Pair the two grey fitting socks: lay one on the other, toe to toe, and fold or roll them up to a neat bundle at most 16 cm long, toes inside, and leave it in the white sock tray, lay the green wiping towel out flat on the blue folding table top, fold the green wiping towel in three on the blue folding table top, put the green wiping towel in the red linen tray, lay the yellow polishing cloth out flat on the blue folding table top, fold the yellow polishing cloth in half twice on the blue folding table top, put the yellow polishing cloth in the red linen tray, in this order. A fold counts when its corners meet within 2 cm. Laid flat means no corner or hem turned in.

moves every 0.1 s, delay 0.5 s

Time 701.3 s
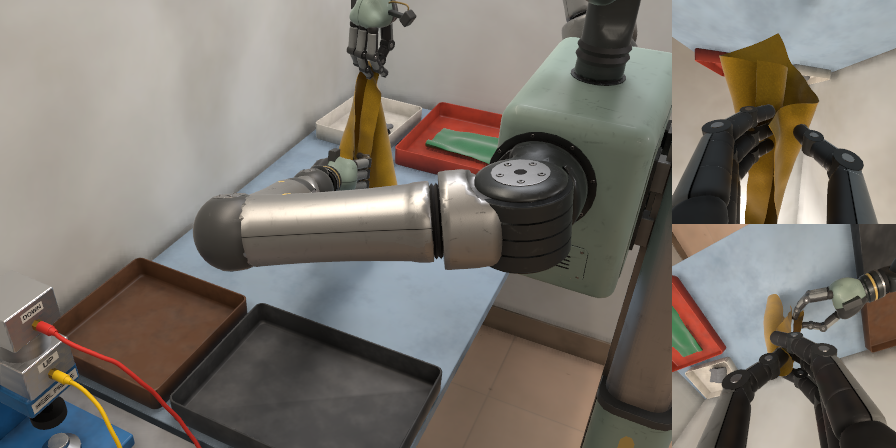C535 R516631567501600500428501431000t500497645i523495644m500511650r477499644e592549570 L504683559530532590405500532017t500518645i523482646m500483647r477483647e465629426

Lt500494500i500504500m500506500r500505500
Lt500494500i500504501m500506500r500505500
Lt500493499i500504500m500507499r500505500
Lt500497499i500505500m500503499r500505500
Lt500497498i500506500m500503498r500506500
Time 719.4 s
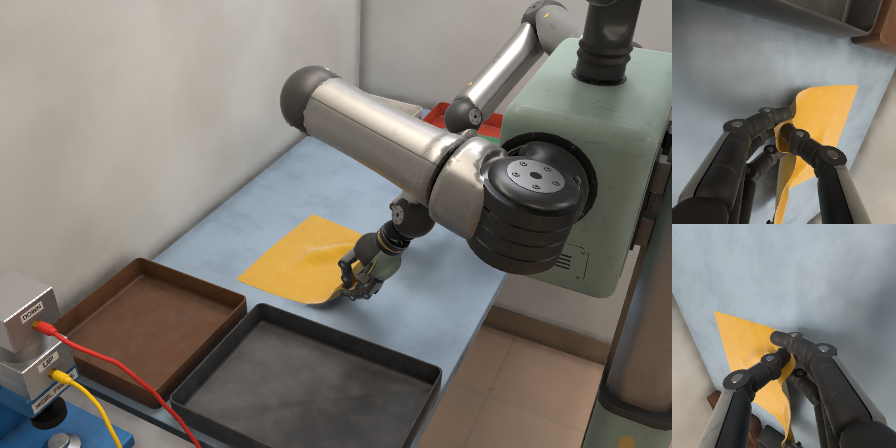C535 R533723563454585525575552459000t500499644i523494644m500511650r477499644e609625602 L505723512454586524425448541000t500505645i523500645m500487649r477504644e491610477

R502502497 L503502497
hold
hold
R501499499
hold
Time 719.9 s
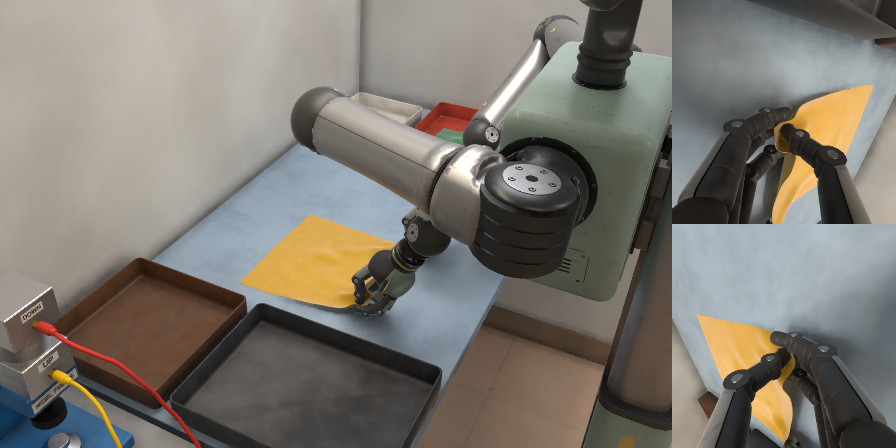C535 R539729560453585526574553459000t500499643i523494644m500511650r477499644e614630601 L511729509454585525426447541000t500505645i523500645m500487649r477504644e492619478

hold
hold
hold
hold
hold
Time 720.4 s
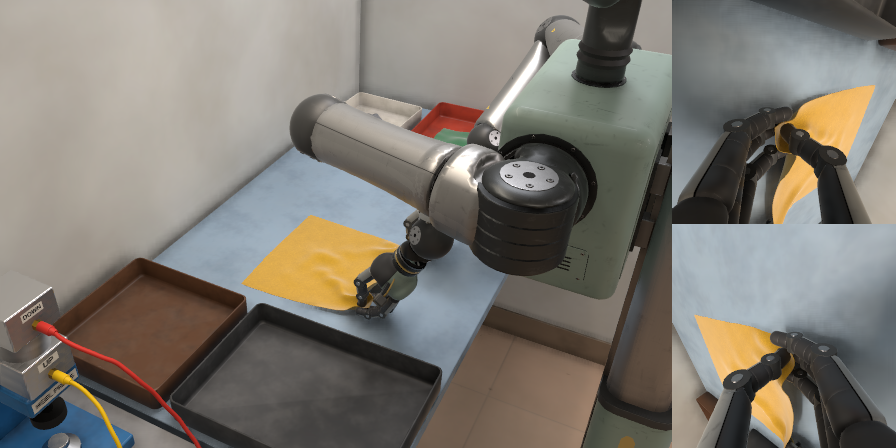C535 R539730560453585526574553459000t500499643i523494644m500511650r477499644e614630601 L511730508454585525426447541000t500505645i523500645m500487649r477504644e492620478

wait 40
R501500499 L500499498
R502500500 L500500496
R503500502e510501498 L500500494500500501500
R504500502 L501501492
R505501503501500501500 L501501491
R504501503e512503498 L500500492
R503500503 L499499493
R503500503 L498499494500499500500
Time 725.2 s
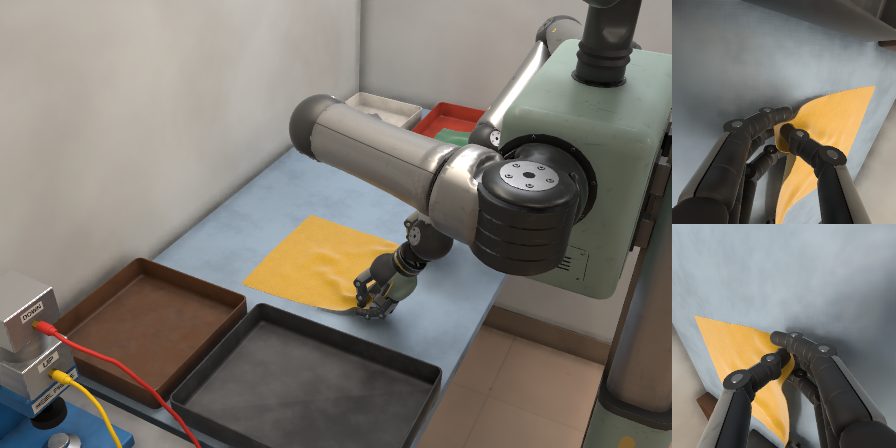C535 R540730561453585526574553459000t500499643i523494644m500511650r477499644e616630601 L511730507453585525426447541000t500504645i523500645m500487649r477504644e492620478

L498500495
hold
hold
hold
hold
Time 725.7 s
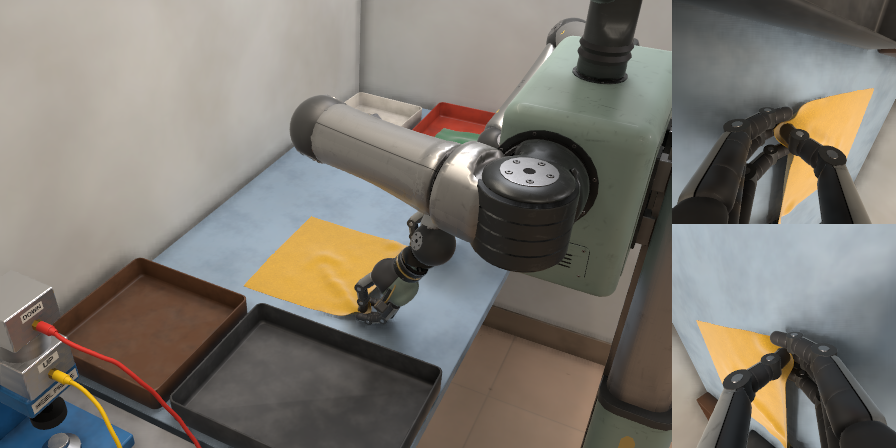C535 R541731562453584526574554460000t500499643i523494644m500511650r477502646e621631600 L511731505453585525426447541000t500504645i523500644m500487649r477504644e492620478

R501499499500500500500 L500499499500500500500
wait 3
R501499499 L500499499500500500500
hold
hold
L500499498
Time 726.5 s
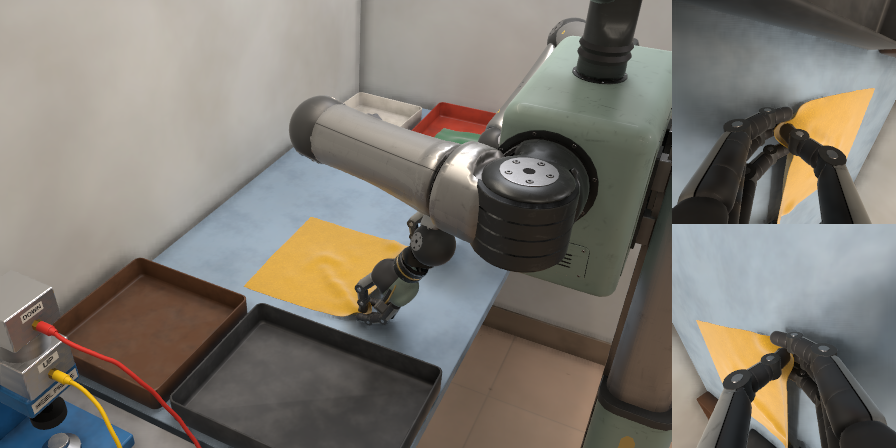C535 R541731561452584525574554460000t500499643i523494644m500511650r477503646e621631600 L512731505454585525426447541000t500504645i523500644m500487649r477504644e492620478

R501499499 L500499499
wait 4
Rt500503497i500504500m500488494r500499499 Lt500494496i500497501m500511495r500497501
Rt500492500i500514502m500498496r500508500 Lt500505499i500489502m500503497r500487502
Rt500483502i500517502m500507497r500515501 Lt500515500i500482502m500496497r500482502
Rt500481502i500519502m500509497r500516501 Lt500517501i500483502m500494498r500481502
Rt500483502i500515502m500510499 Lt500515501m500492499r500483501
Rt500491500i500510501m500505500 Lt500508500m500495500r500491500
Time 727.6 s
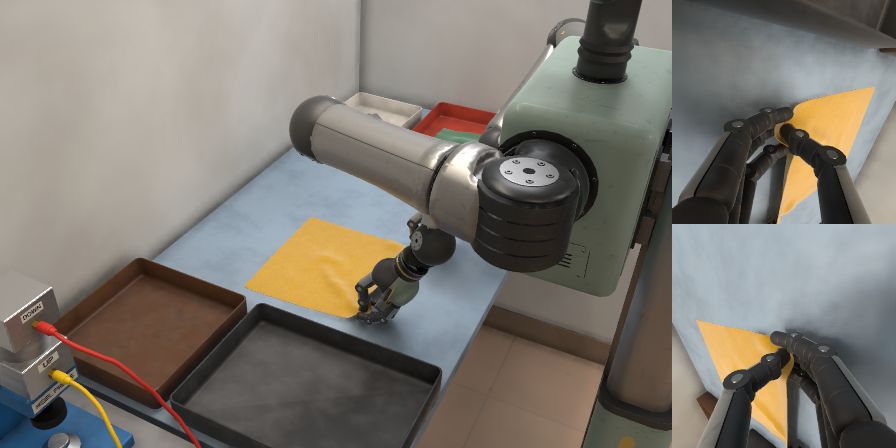C535 R541730561453584525574554460000t500499643i523495644m500511650r477503646e621631600 L512731505454585525426447541000t500504645i523500644m500487649r477503644e492620478

Rt500497500r500502500 Lt500503500m500498500r500497500
Ri500502500
hold
hold
hold
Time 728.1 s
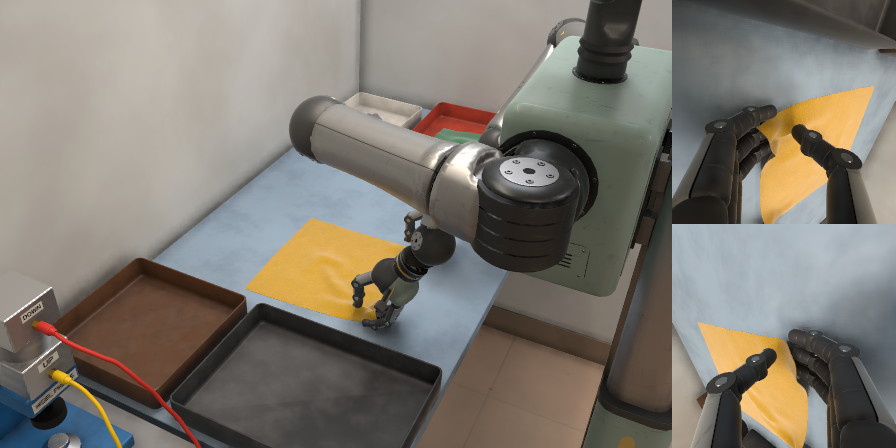C535 R541730561453584526574554460022t500479645i523517647m500519646r477519647e621631600 L512731505454585525426447541021t500520645i523482647m500481646r477481646e492620478

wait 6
R504499501 L501499493
R508499504 L501498488500499501500
R513498503501501500500 L504497486
R516496501501501499500 L508496485
R516493499499500498500 L508493485499500499500
R513490500498500496500 L507490487498500497500
R509487499497500495500 L504487491497500495500e492479495
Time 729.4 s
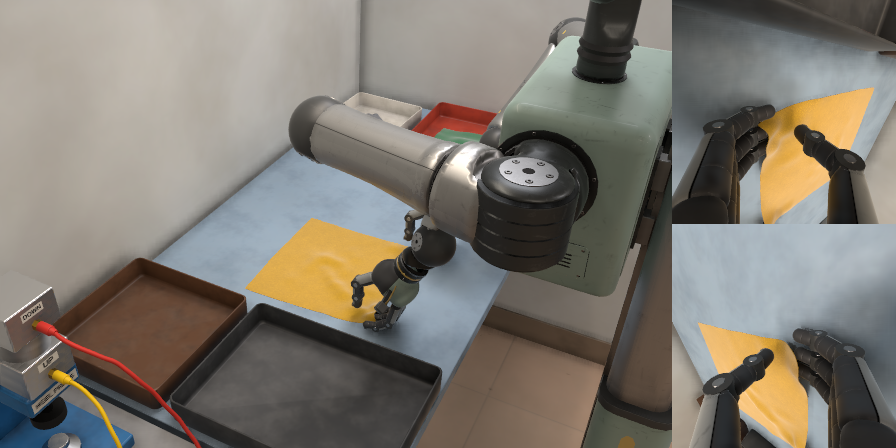C535 R543730562453584526574554460023t500479645i523519647m500519647r477519647e623631600 L512730503453585525426447541023t500521645i523481647m500481646r477481646e492620478

R505484500497500494500e500494501 L501485495496500494500e492470493
R503482501496500492500e483491505 L500483497496500493500
R502482502496500492500 L500482498496500492500
R499480504497501492500 L497481498496499492500e481479477
R498482503497501491500 L497481499496500493500
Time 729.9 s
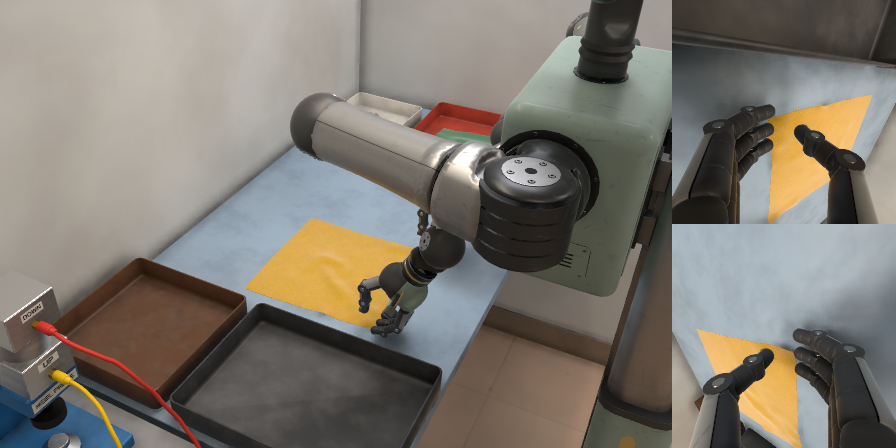C535 R550726563457587524576549458023t500479645i523519647m500519647r477519647e630626599 L515726496456587522424451542023t500521645i523481647m500481646r477481646e491616478

R497483503497500492500 L497482500497500493500
R496483503497500493500 L496483501497500493500
R495483503497500493500 L494483502497500494500
R493484503497501494500 L493485503497500494500
R493487502498501495500 L494488503498500495500
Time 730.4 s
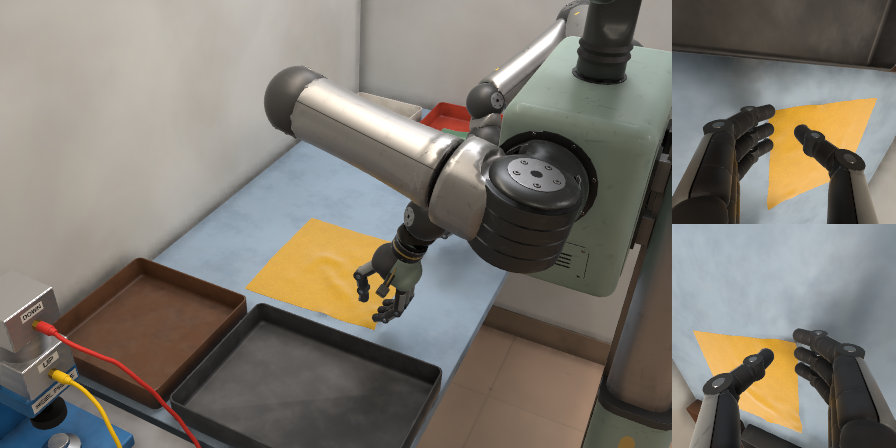C535 R550717564469594517582535455023t500479645i523519647m500519647r477519647e621621601 L514717496468594515418465545023t500521645i523481647m500481646r477481646e483604468

R494491501499500496500 L495491501499500497500
R497495500 L497495500499500499500
hold
L501499499500500500500
hold
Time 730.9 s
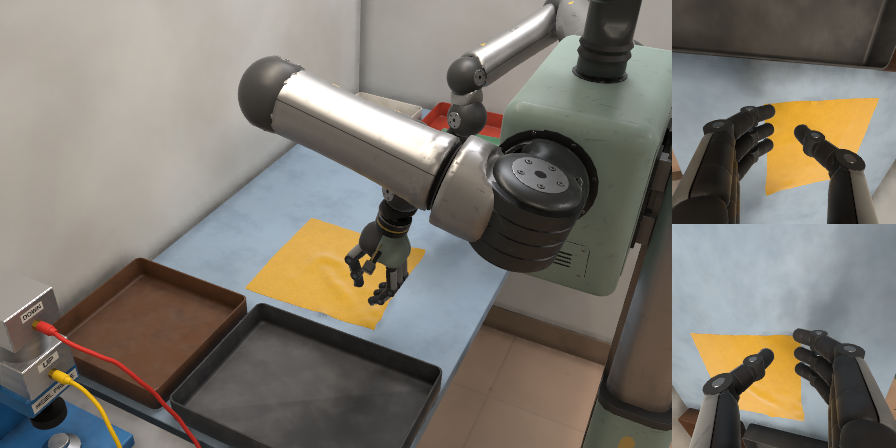C535 R548709566480597512585523453023t500479645i523519647m500519647r477519647e614616602 L511709497479597510415477547023t500521645i523481647m500481646r477481646e477597457

R500499498t500498500i500502500m500501500r500501500 L500499499t500502500i500498500m500498500r500498500
R494499499500500499500t500495500i500505500m500505500r500505500 L496500502500500499500t500505500i500494500m500495500r500494500
R488499500499500498500t500494500i500506500m500506500r500506500 L490500505499500498500m500494500
R480500502498500497500 L484501509499500497500t500504500m500496500
R476501503498499497500r500502500 L481502512499499496500
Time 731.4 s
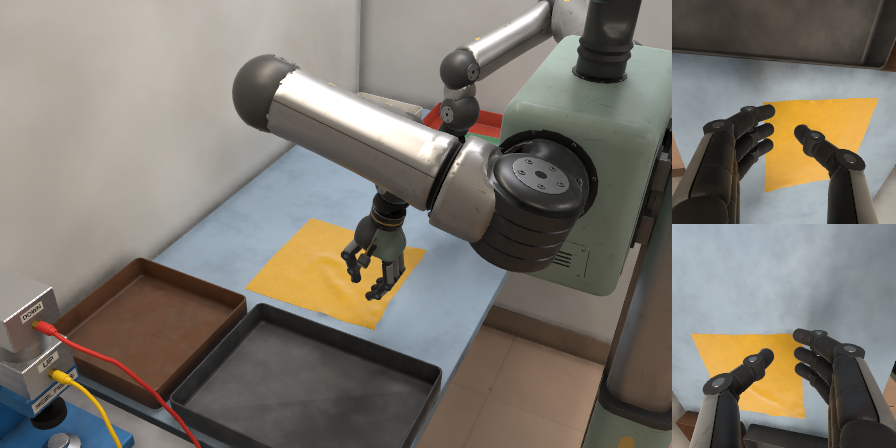C535 R547708566481598511585522453023t500479645i523519647m500519647r477519647e613615602 L511707498481598509414479547023t500521645i523481647m500481646r477481646e476596456

R474503503498499496500t500499500 L479504513498499495500
R475505503498499496500 L480505513498500495500t500501500e498504496
R475506502497500496500e471500496 L481507513498500495500
R476507502497500495500 L481507513498500495500
R476508503498499495500 L481509511498500495500
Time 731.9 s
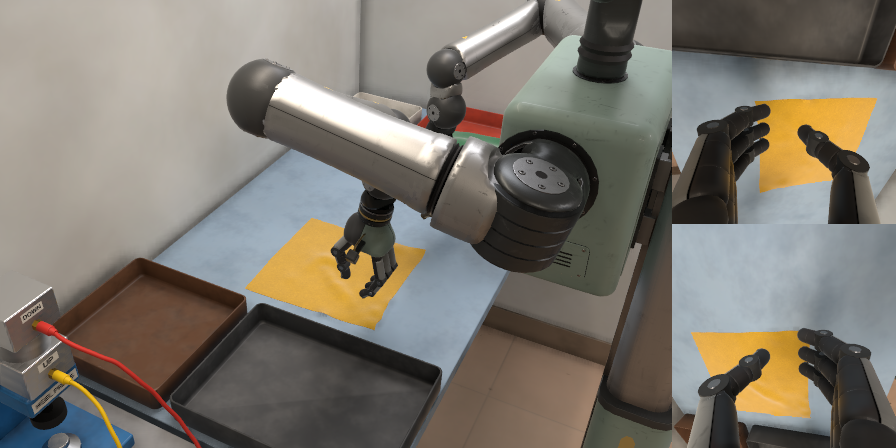C535 R538709568486599508587516453034t500473645i523525647m500525647r477525647e604615603 L503708503486599507413484547033t500526645i523475647m500475646r477475647e474597452

R476511503498499495500 L481512510498500495500
R477512503498499496500 L482514510498500496500
R479514503498500497500 L483515510499499496500
R483516504 L486516508
R485518503 L489518506500500500500
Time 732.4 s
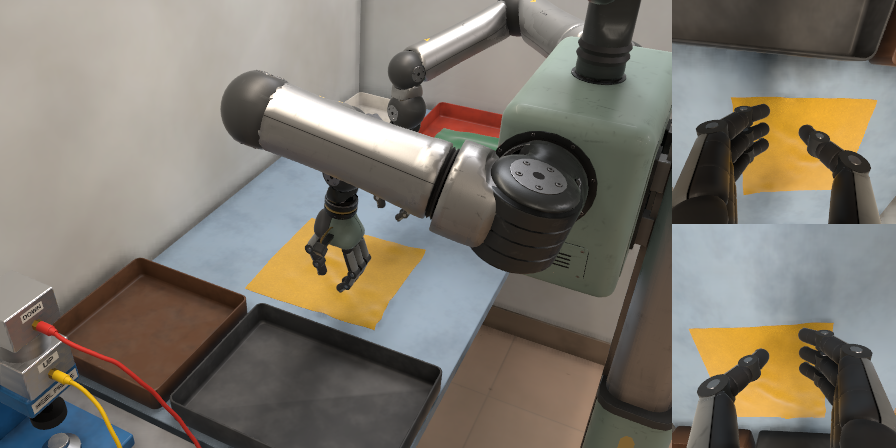C535 R525713570495600504588506453034t500473645i523525647m500525647r477525647e588616601 L494712509494600502412494547034t500527645i523475647m500475646r477475647e473601451

R489520501 L492521505
R493522501 L495522504
R497519500 L498519501
R499514499 L500514500
R500507498 L500507499
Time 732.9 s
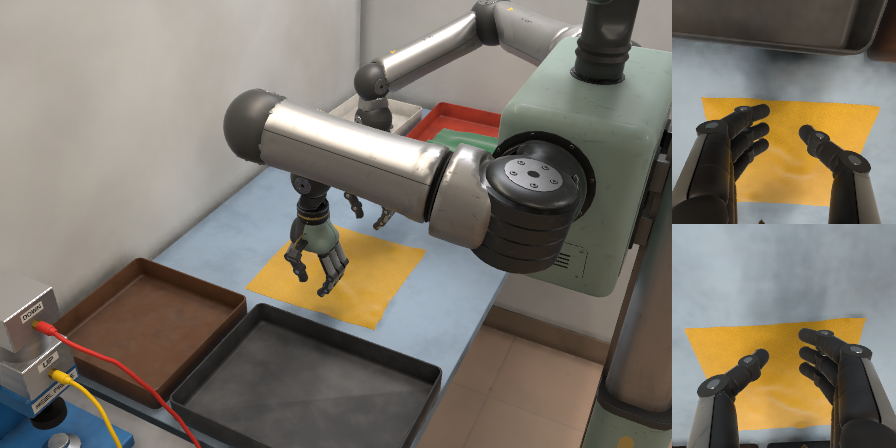C535 R514722572500600500588500453034t500473645i523525647m500525647r477525647e577620597 L485721515500600500411500547034t500527645i523475647m500475646r477475647e473608455

L500501498
hold
hold
R500499500 L500500499
R500500500 L500501499
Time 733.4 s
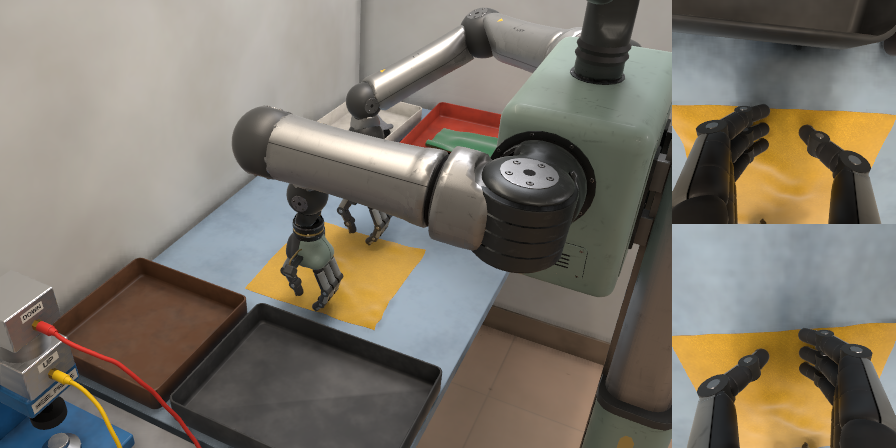C535 R512731573499600501588501453034t500473645i523525647m500525647r477525647e573625595 L484731516500600500412500547034t500527645i523475647m500475646r477475647e475615457

R501502500 L501503498
R501503500500499500500 L501504497
R500503500 L500503497
R500502499 L500501498
hold
hold
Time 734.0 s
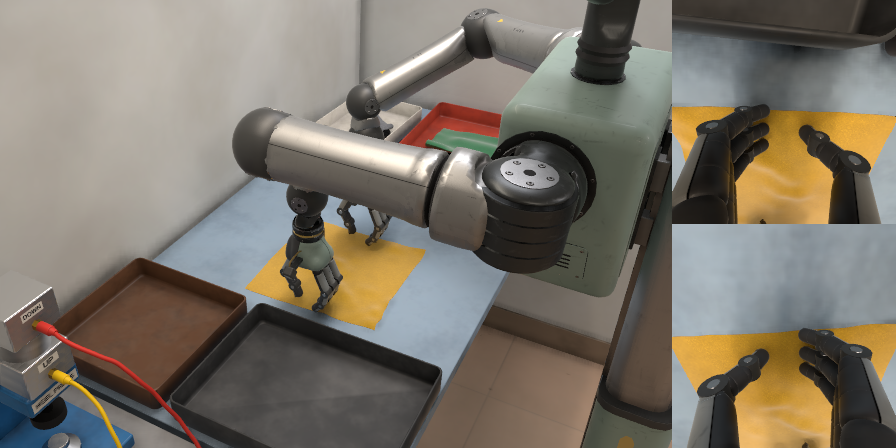C535 R512731573499600501588501453034t500473645i523525647m500525647r477525647e574625595 L483731516500600500412500547034t500527645i523475647m500475646r477475647e475615457

hold
L500500499
R500500499 L500501499
R500502499 L500502498
R501502499
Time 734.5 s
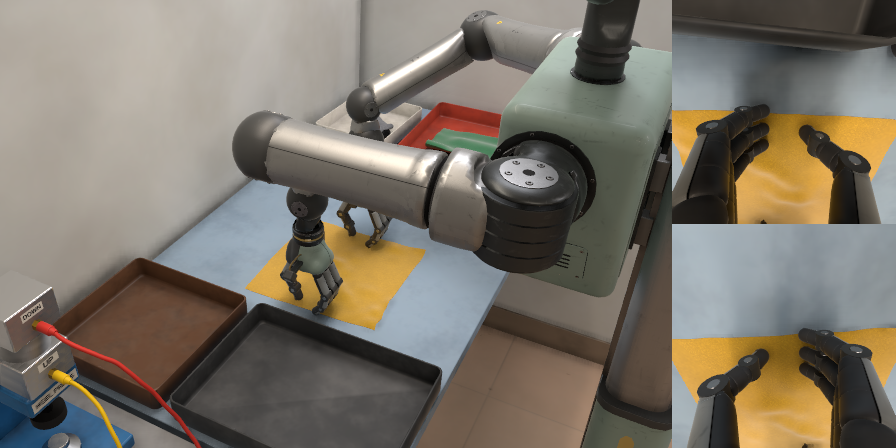C535 R512733573499600500589501454034t500473645i523525647m500525647r477525647e573626595 L483733516500600500412500547034t500527645i523475647m500475646r477475647e475616457

R501502499
L500502499
hold
Lm500499501
Rm500499500
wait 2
Rt500504500i500496500m500497500r500497500 Lt500497500i500504500m500503500r500503500
Rt500505500i500495500m500495500r500495500 Lt500495500i500505500m500505500r500505500
Ri500495500 Li500505500
Rt500505500i500495500m500495500r500495500 L501501498t500495500i500505500m500504500r500505500
R501501499t500505500i500495500m500496500r500495500 Lt500495500i500505500m500504500r500505500
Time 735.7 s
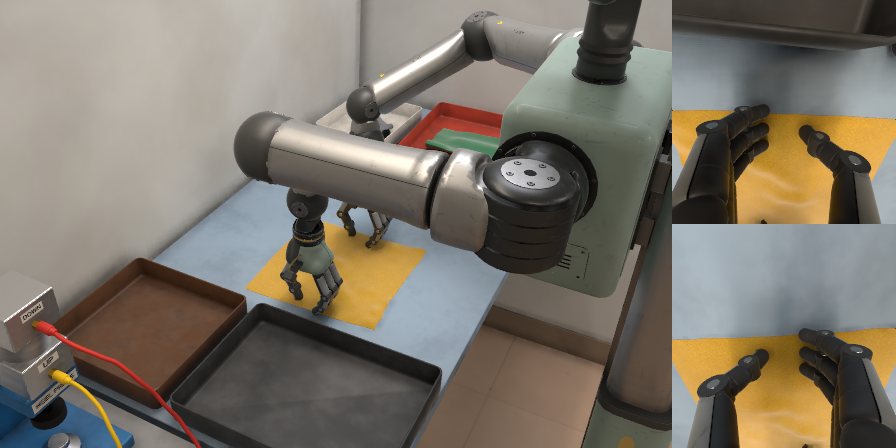C535 R512733573499600501589501454034t500473645i523525647m500525646r477525647e573626595 L484733516500600500412500547034t500527645i523475647m500475646r477475646e475616457

Rt500505500i500495500m500496500r500495500 Li500505500m500504500r500505500
Rt500505500i500495500m500496500r500495500 L500502499t500496500i500505500m500504500r500505500
Rt500505500i500495500m500496500r500495500 Lt500496500i500505500m500504500r500505500
Rt500504500i500495500m500496500r500495500 Lt500496500i500505500m500504500r500505500
R501502499t500504500i500495500m500496500r500495500 L500501498t500496500i500505500m500504500r500505500
Rt500504500i500495500m500496500r500495500 Lt500496500i500505500m500504500r500505500
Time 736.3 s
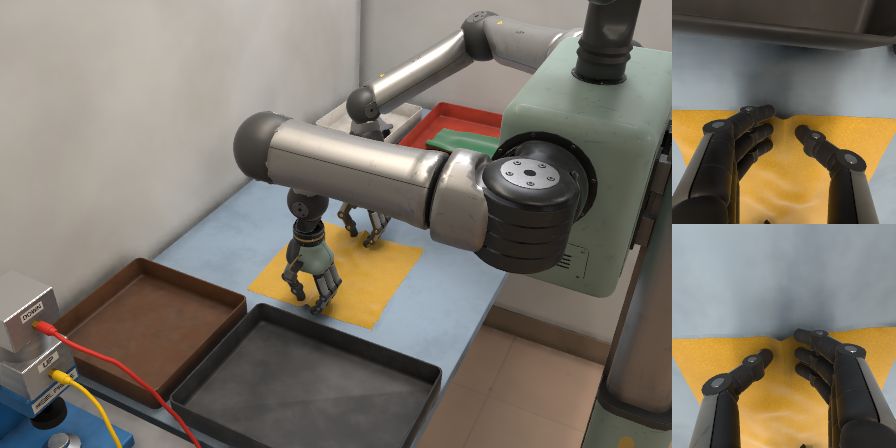C535 R512733573499600501589501454020t500480645i523517646m500518646r477517647e573626595 L484733516500600500412500547020t500520645i523483647m500482646r477483647e475616457

Rt500504500i500496500m500496500r500495500 L500502498t500496500i500505500m500504500r500505500
Rt500504500i500496500m500496500r500495500 Lt500496501i500505500m500504501r500505500
Rt500504500i500496500m500496500r500495500 Li500505500m500504501r500505500
Ri500496500m500496500r500495500 Lt500496500i500505500m500504500r500505500
Rt500504500i500496500m500496500r500495500 Lt500495500i500505500m500505500r500505500
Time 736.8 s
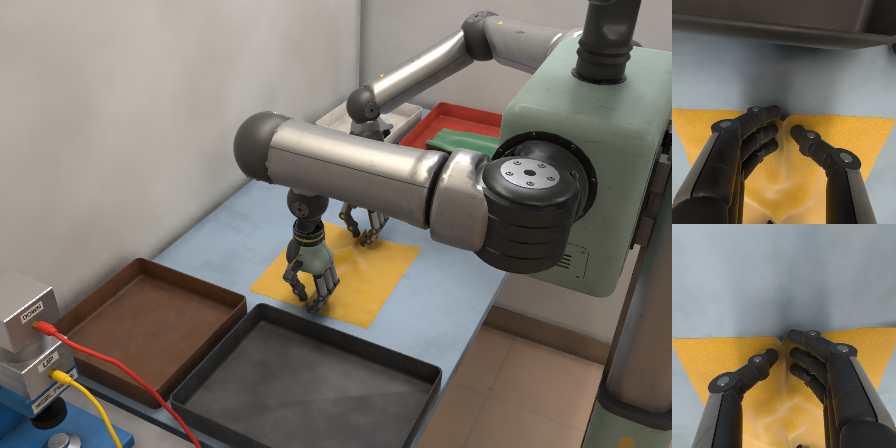C535 R512733573499600501589501454010t500486644i523511646m500513646r477511647e573626595 L484733516500600500412500547011t500515644i523489647m500487646r477489647e475616457

Ri500496500m500496500r500495500 Li500505500m500505500r500505500
Rt500499500i500495500m500495500 Lt500501500m500503500
R501501499t500501500i500499500m500499500r500499500 L500502498t500496498i500503499m500503499r500502499
R501502499t500505498i500499499m500497499r500497499 L500502499t500492497i500504498m500505498r500504498
Rt500509497i500498499m500496498r500496498 Lt500490496m500506498
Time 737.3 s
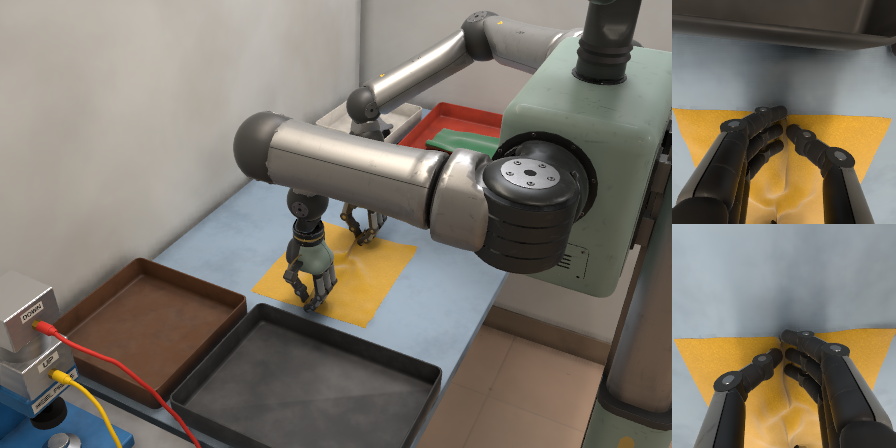C535 R512733573499600501589501454000t500490645i523505646m500508646r477505647e573626595 L484733516499600500412499547001t500511645i523496647m500492647r477495647e475616457

Ri500498499
Ri500498499r500496498
Rt500508497
hold
hold
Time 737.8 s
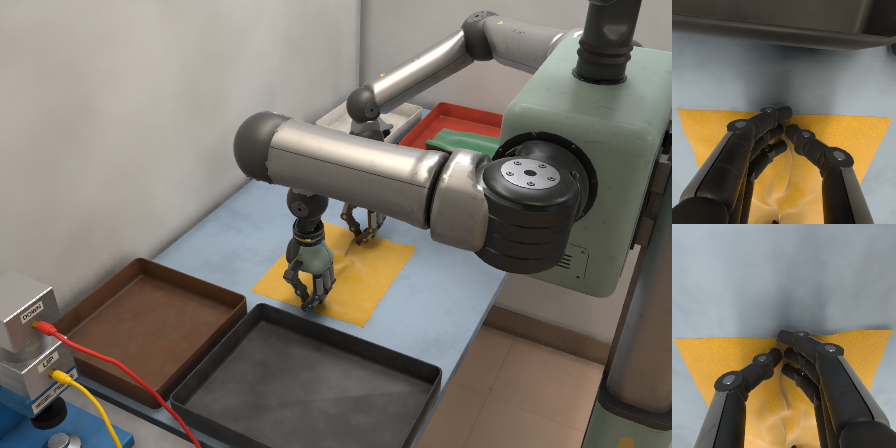C535 R512733573499600501589501454000t500490645i523502646m500508647r477502647e573626595 L483733516500600500412500547000t500510645i523501646m500492647r477500646e475616457

Rt500511495i500498499m500493498r500495498 Lt500488495i500502499m500508497r500504498
Ri500497498m500492497r500495497 Lt500487495i500503499
Rt500512494
Lt500488494i500502499m500509497
Lt500488494
Rr500495498
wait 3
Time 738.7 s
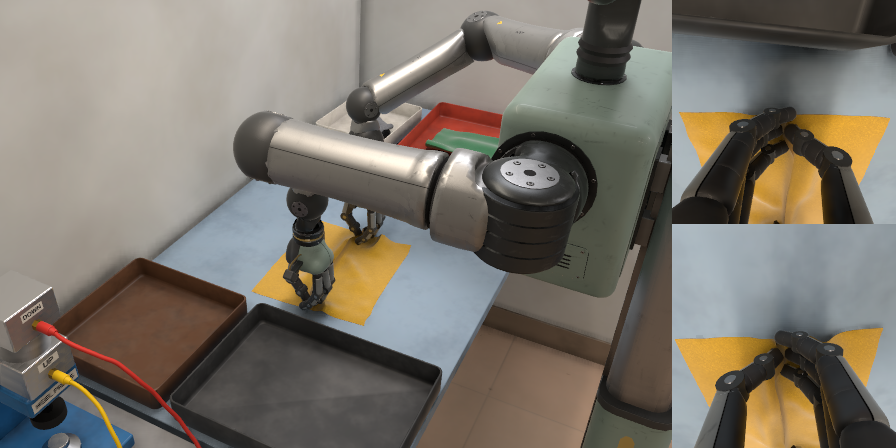C535 R512733573499600501589501454000t500491645i523499644m500508647r477501646e573626595 L483733516500600500412500547000t500509645i523505644m500491647r477501646e475616457

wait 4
R502500499 L500501498
L500500498
R501499498
L500499498
R500498499 L500498498
Ri500499500
R500497499 L501498499
R501496499 L501497499
R501494499 L501495499
R501494499 L501494499
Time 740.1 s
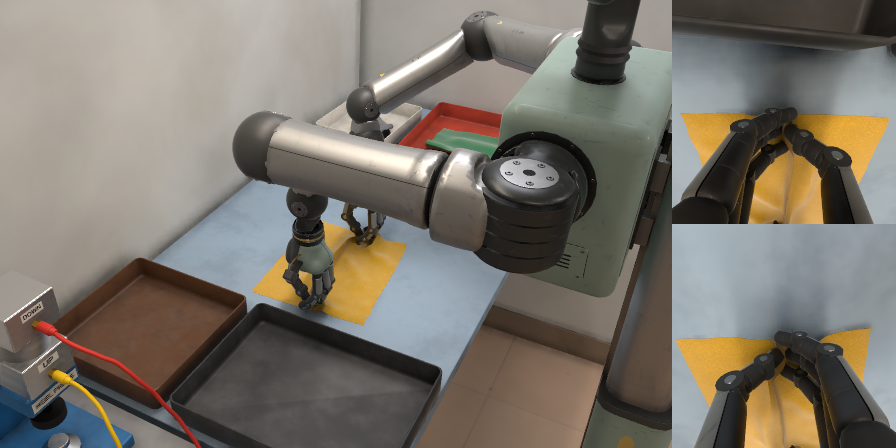C535 R512733573499600500589501454000t500491645i523499644m500508647r477500646e573626595 L483732516500600500412500547000t500509645i523505644m500491647r477501645e474616457

R501494499 L501493499
R500494499 L501493498
R500493499 L501494498
R500493499 L500494499
R500493499 L500493499
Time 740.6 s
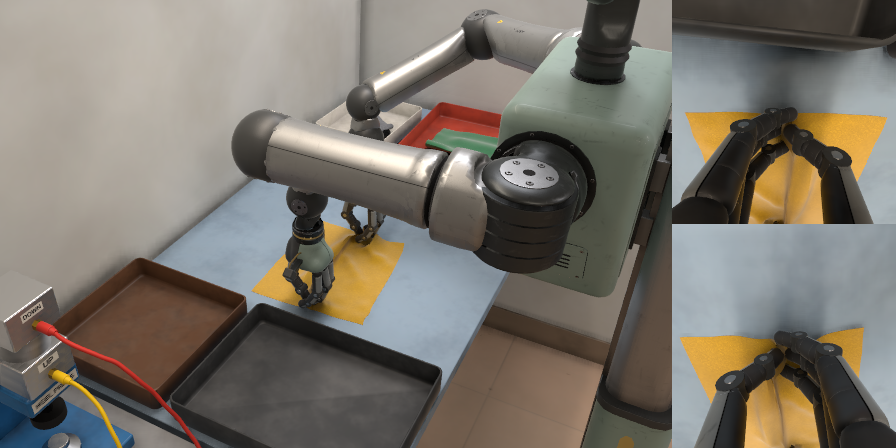C535 R512731573499600500589501454000t500491645i523499644m500509647r477500646e574625595 L483731516500600500411500547000t500508645i523505644m500491648r477502645e474615457

R500495499 L501495499
hold
hold
hold
hold
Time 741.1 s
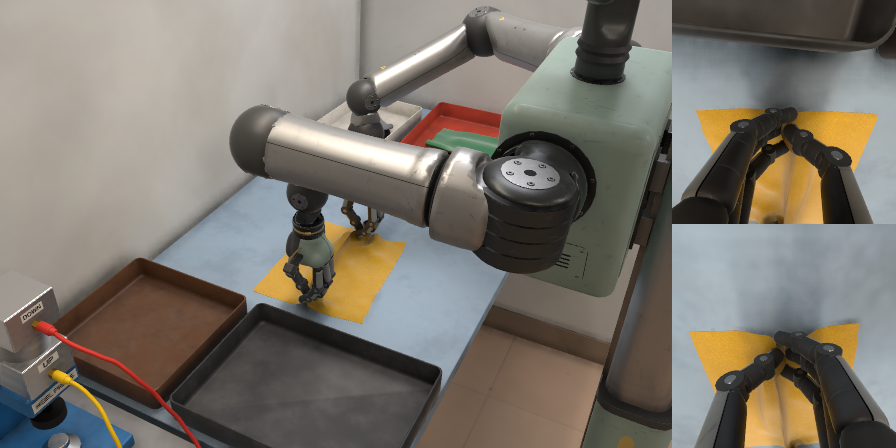C535 R512728573499600500589501454000t500491645i523498644m500509647r477500646e574623596 L483728516500600500411500546000t500508645i523505644m500491648r477502645e474613456

hold
hold
hold
hold
hold
hold
hold
hold
hold
hold
Rt500511495
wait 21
R501498499 L500498498
R501494498 L500494499
R500490498 L500490499
R500485498 L500485499499500500500
R500481498 L499481500
R500479498500501500500 L499479501
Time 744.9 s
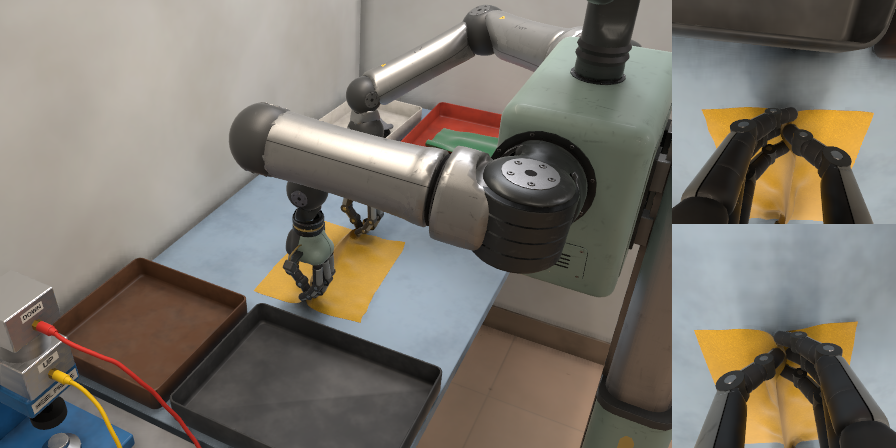C535 R512727573499600500589501454000t500491644i523498644m500509647r477499645e574623596 L484727516500600500412500547000t500508644i523505644m500491648r477502645e474613456

R500479498 L499480500
R499478498e496484500 L498479499
R499479499e496478499 L498479500
R498479500501500501500 L497479501500500501500
R498479500501500502500e500484499 L496480501501500502500
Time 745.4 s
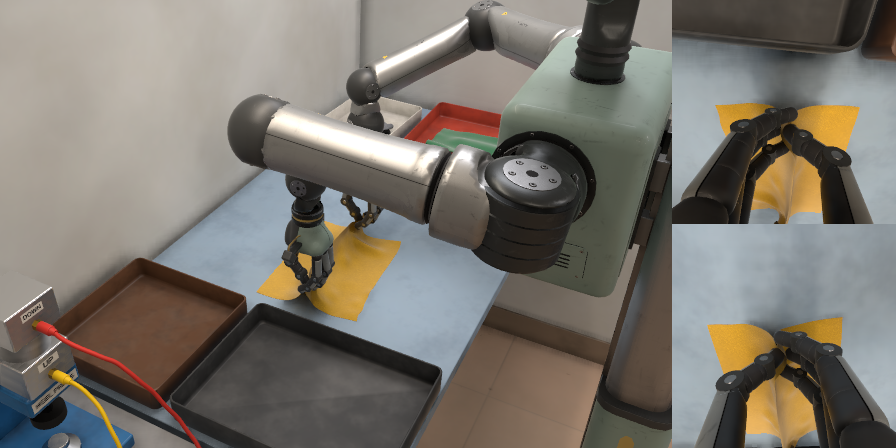C535 R512720573499600501589501454000t500491644i523498644m500509647r477499645e575620596 L483720516500600499412500547000t500508644i523505644m500490648r477502645e474608455

R496480501501500502500e500481499 L496481502502501503500
R494480502502500502500 L495482502502501503500
R493481503502500503500 L492481502501500503500e503487500
R492482504502500503500e499486498 L491482502501499503500
R491484505502500503500e496483496 L491484504502500503500
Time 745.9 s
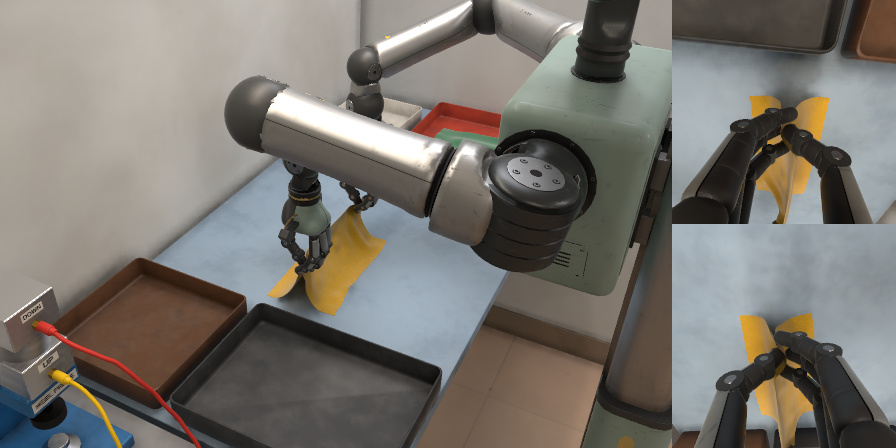C535 R511709573498600501588502453000t500492644i523498644m500509647r477499645e576610597 L482709517499600499412499547000t500507644i523505644m500490648r477502645e474600453

R488485505502500503500 L489486505502500503500
R487487506502500503500 L486487506502500503500
R485489507502500504500 L486490507502500504500
R484491507502500504500 L485492508502500504500
R485494507502500503500 L485494508502500503500
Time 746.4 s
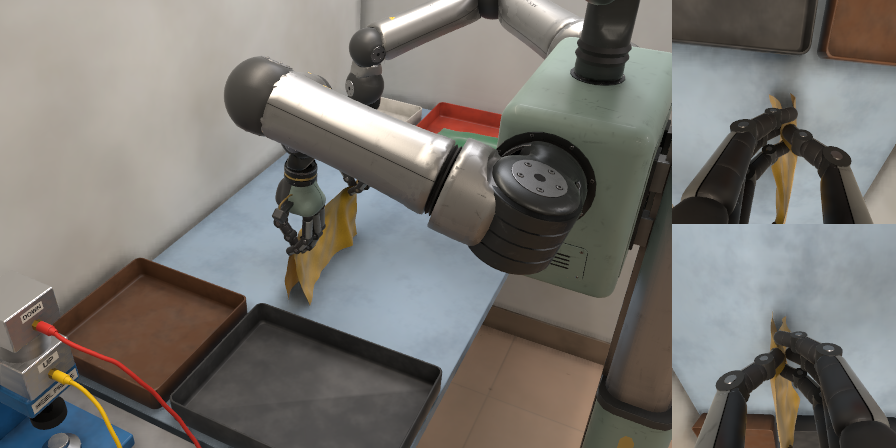C535 R507700576493600504588508453000t500492644i523499644m500509647r477499645e576601596 L478700519493600502412493547000t500507644i523505644m500490648r477502645e475594452

R487496506502500503500 L487496506502500503500
R491498503 L491497503
L495498501
R500499499500500501500
hold
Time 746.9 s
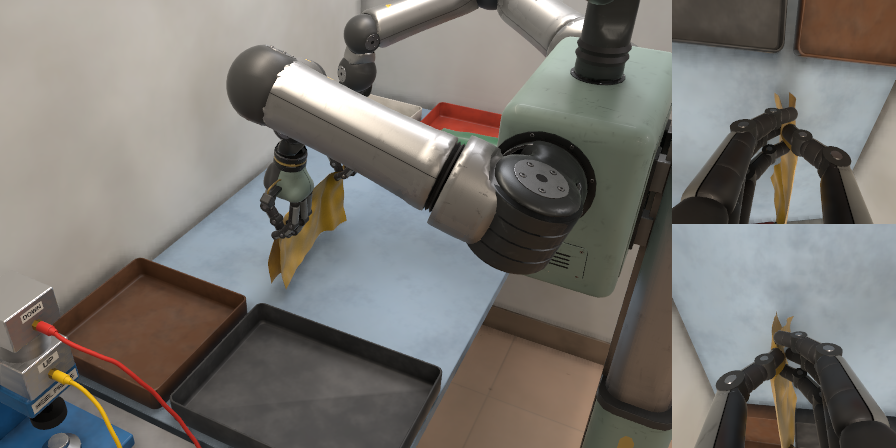C535 R499694580487599508587515454000t500492644i523499644m500509647r477499645e574599595 L470694524487599506413486546000t500507644i523505644m500490648r477502645e476592453

hold
hold
hold
hold
hold
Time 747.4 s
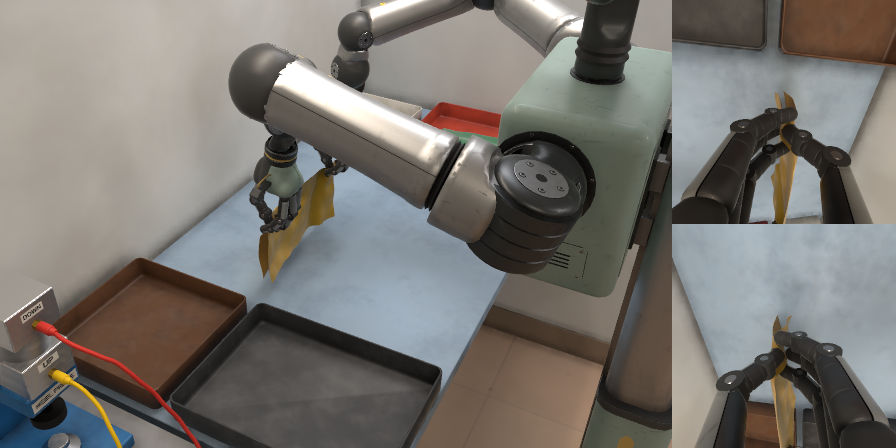C535 R495694582484598509587518454000t500492644i523499644m500509647r477499645e574600595 L466693526485599507413483546000t500507644i523505644m500490648r477503645e476592453

hold
hold
hold
hold
hold
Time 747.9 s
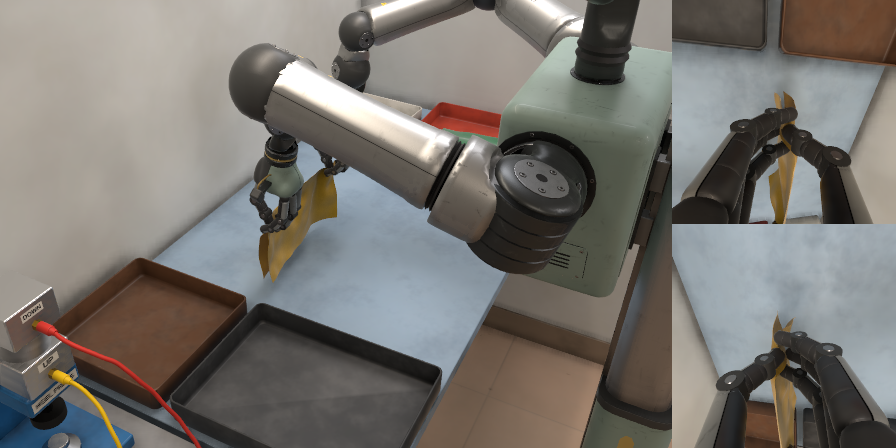C535 R495694582484598509587518454000t500492644i523499644m500509647r477499645e574600595 L466693526485599507413483546000t500507644i523505644m500490648r477503645e476592453

hold
hold
hold
hold
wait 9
R501502499 L501502498501500501500
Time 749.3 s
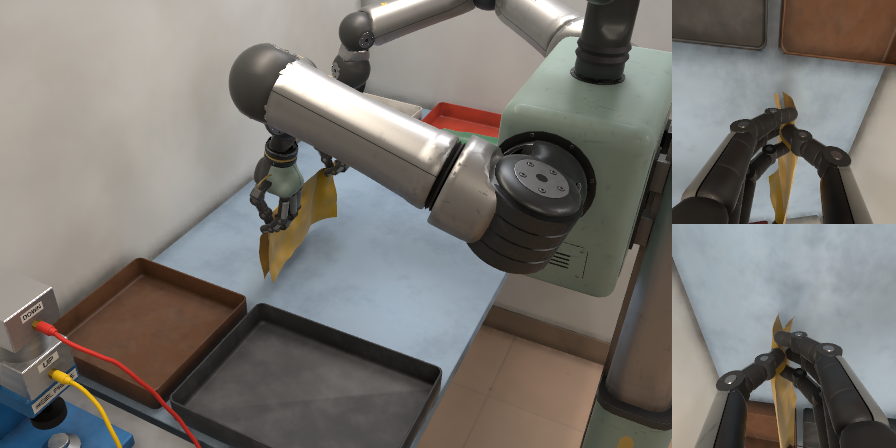C535 R495694582484598509587518454000t500492644i523499644m500509647r477499645e574600595 L466693526485599507413483546000t500507644i523505644m500490648r477503645e476592453

R501506499501500500500 L501506498
R502510498501500501500 L502510497501500501500
R503513497501500502500 L503513497501500502500
R506513496502500502500e502505502 L505513497501500503500
R508512495502500503500 L507512496502500503500
R509509494501500503500 L509510494502500503500
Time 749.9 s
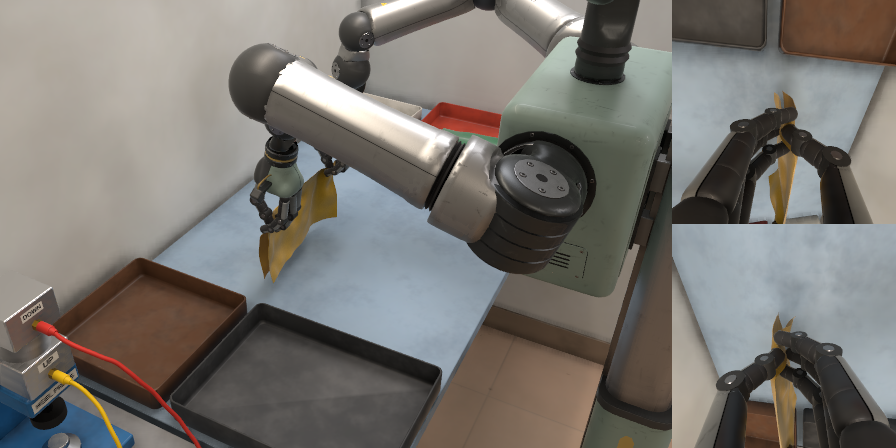C535 R496695582484598509587518454000t500492644i523499644m500509647r477499645e574600595 L466695526484598508413482546000t500507644i523505644m500490648r477503645e476592453

R512507493501500503500 L512508492502500503500
R513505492502500503500 L513505492502500502500
R515505492502500502500 L514504492501500502500
R514504492501500502500 L514504491501500502500t500491496e501499502
R514504492501500502500 L514504492501500502500
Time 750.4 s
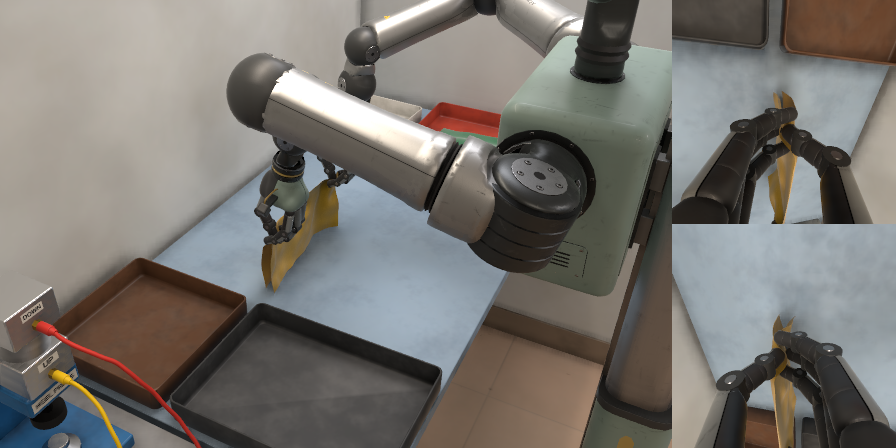C535 R498702581480597512586523455000t500492644i523499644m500509647r477499645e576604596 L468701525480598510414478546000t500506644i523505644m500490648r477503645e475596453

R514504491501500502500 L513503492501500502500
R514504491501500502500 L514504491501500502500
R513505492501500502500 L513505491502500502500
R513506492501500503500 L513506492502500503500
R512507492502500503500 L512507492502500503500
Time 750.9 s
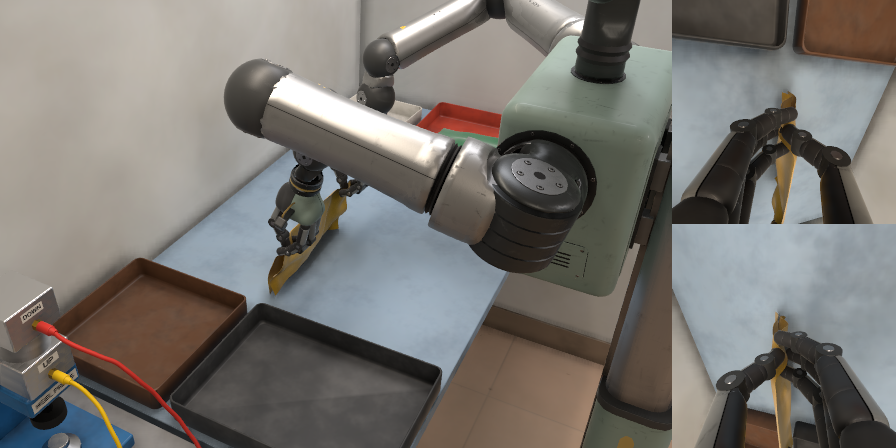C535 R505705577476596514585528455000t500492644i523499644m500509647r477499645e582606599 L475704521476596512415473545000t500506644i523505644m500490648r477503645e474596453

R512508493502500503500 L512508493502500504500
R511509494502500504500e505505502 L510510493502500504500
R510510494502500504500 L511511493502500504500
R510509494502500504500 L511511493502500504500
R510510493502500504500 L510511493502500504500
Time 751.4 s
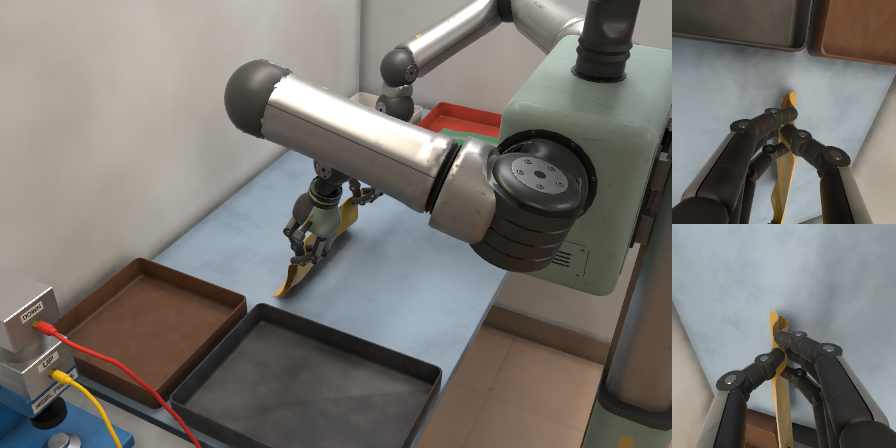C535 R512708573472595516584532456000t500492644i523499644m500509647r477499645e587608600 L482708517471595515416468544000t500506644i523505644m500490648r477503645e474597453

R511511494502500504500 L510511494502499504500
R510511494502500504500 L511511493502500503500
R510510494502500504500 L510511494502500503500
R511510493502500503500 L510511494502500504500
R511511493502500503500 L510511494e508509514
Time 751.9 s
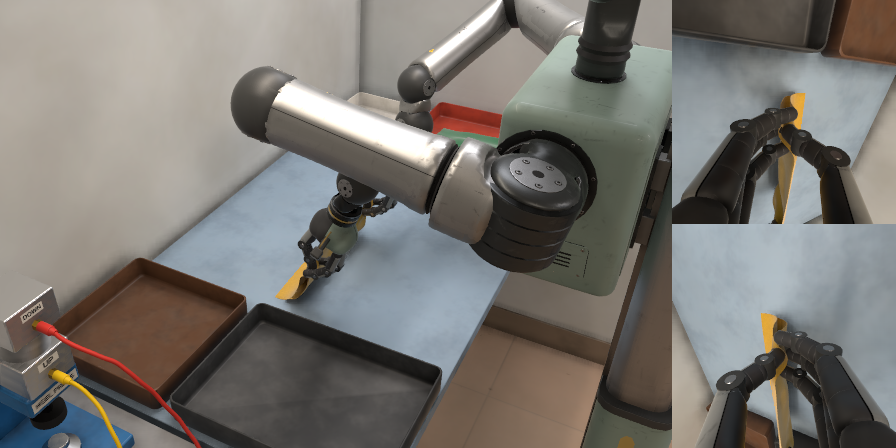C535 R517714570465592520581540457000t500492644i523499644m500509647r477499645e591612601 L488713514465592519419460543000t500506644i523505644m500490648r477503645e476602458

R511511493502500503500 L510511494501500503500
R510510493502500503500 L510511494502500503500
R510510493e513516501 L511510493502500502500
R511509493501499503500 L510510493501500502500
R511510494501500503500 L511510493501500503500
